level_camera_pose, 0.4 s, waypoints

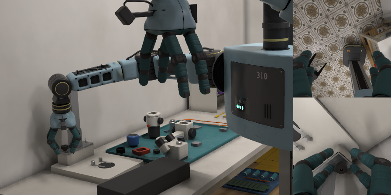R -300 481 1538, -4 99 14, -98 -1 -22, 31, tips 18 -24 131, 19 24 131, -19 24 131, -19 -24 131. L 35 137 771, 0 100 0, -47 0 88, 112, tips 19 66 131, 19 -66 131, -19 -66 131, -19 66 131. Base. Camera 567, -1 20 98, 100 5 0
R425620635496599514402499478031t500500500i500500500m500500500r500500500 L509534443500600500453500588112t500500500i500500500m500500500r500500500 B500500500

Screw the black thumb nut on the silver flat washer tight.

R425620635497599514402500483017t500507500i500492500m500493500r500506500
